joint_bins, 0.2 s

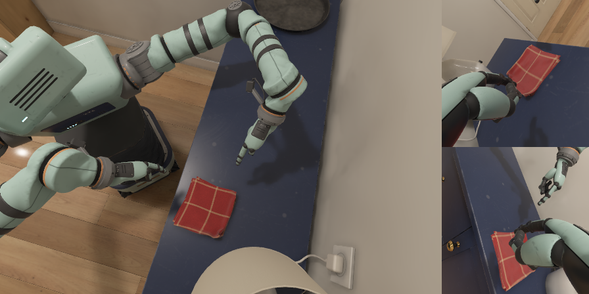R joints 130 44 -65 111 115 -79 47, 456 94 937, 13 -3 -99, 26 97 0, 0, tips 27 65 80, 24 92 102, 4 33 54. L joints -35 108 77 96 155 -87 -17, 514 379 925, 5 3 -100, -52 85 0, 0, tips 28 -66 79, 24 -93 102, 4 -34 54. Torso joints 54. Camera 645 183 1525, -27 20 -94, 50 87 4

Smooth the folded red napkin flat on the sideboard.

128 128 128 128 128 128 128 0 128 128 128 128 128 128 128 128 128 126 134 124 126 126 137 123 0 128 128 128 128 128 128 128 128 128 128
